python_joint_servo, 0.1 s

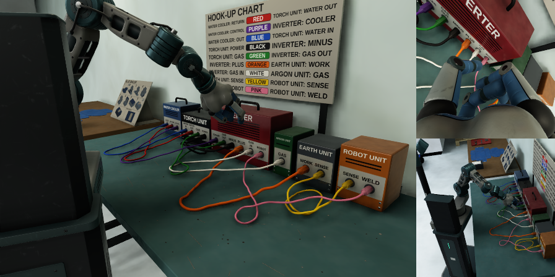R joints 0 118 27 100 -34 17 61, 151 -533 199, 26 -64 -72, -93 -38 0, 26, tips 0 -22 158, -12 0 128, 0 22 157, 24 0 97. Torso joints 598. Base. Camera -663 -192 391, 92 -28 -28, -30 -95 -2
arm.servo_j([-0.006, 2.056, 0.473, 1.753, -0.587, 0.300, 1.066])
arm.gripper.move(0.026)
arm.move_thumb(0.000, -0.022, 0.158)
arm.move_index(-0.012, 0.000, 0.128)
arm.move_middle(0.000, 0.022, 0.157)
arm.move_ring(0.024, 0.000, 0.097)
torso.move(0.598)
base.move(0.000, 0.000, 0.000)

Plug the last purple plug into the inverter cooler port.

arm.servo_j([0.068, 2.045, 0.502, 1.708, -0.630, 0.334, 1.042])
arm.gripper.move(0.025)
arm.move_index(-0.013, 0.000, 0.128)
arm.move_middle(0.000, 0.023, 0.157)
arm.move_ring(0.024, 0.000, 0.099)
torso.move(0.596)
